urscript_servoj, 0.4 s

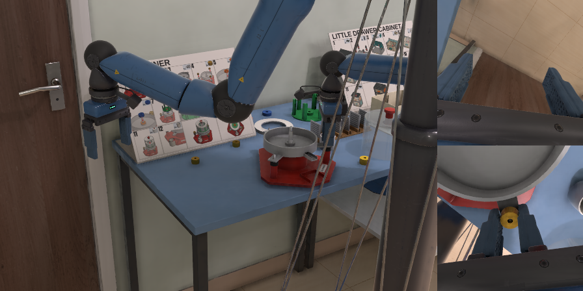R joints -23 -35 126 0 -91 165, 209 -159 86, 0 0 -100, 62 -79 0, 24. L joints 23 18 93 0 -110 -23, 499 397 177, 0 0 -100, 0 100 0, 94. Torso joints 796. Base. Camera -515 1176 749, 59 -69 -42, -76 -65 -1
servoj([-0.4084, -0.6073, 2.1973, 0.0025, -1.5935, 2.8860]) # right
rq_move(190) # right
servoj([0.4077, 0.3089, 1.6152, -0.0002, -1.9243, -0.4077]) # left
rq_move(0) # left
set_torso([0.796])
set_base([0.000, 0.000, 0.0000])

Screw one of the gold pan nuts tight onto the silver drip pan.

servoj([-0.4027, -0.6088, 2.1974, 0.0023, -1.5928, 2.8997]) # right
rq_move(150) # right
set_base([0.000, 0.000, -0.0002])
